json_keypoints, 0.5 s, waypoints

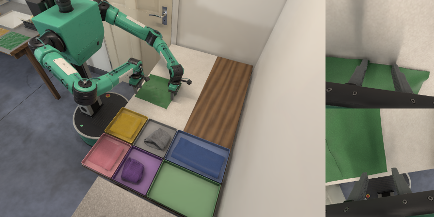R 486 -23 70, 0 0 -100, 2 -100 0, 49. L 710 72 18, 0 -8 -100, 1 -100 9, 50. Base. Camera 1026 -761 1013, -27 55 -79, 90 43 0
{"right": {"points": [486.0, -22.9, 189.6, 485.5, 11.6, 69.6, 486.5, -57.7, 69.7]}, "left": {"points": [709.3, 82.5, 137.2, 710.2, 37.6, 20.6, 709.2, 107.1, 14.7]}, "base": [0.0, 0.0, 0.000]}

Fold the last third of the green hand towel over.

{"right": {"points": [486.1, -22.9, 189.6, 485.6, 11.7, 69.6, 486.6, -57.6, 69.6]}, "left": {"points": [704.7, 77.4, 163.6, 705.1, 37.7, 45.0, 704.2, 107.5, 42.3]}}
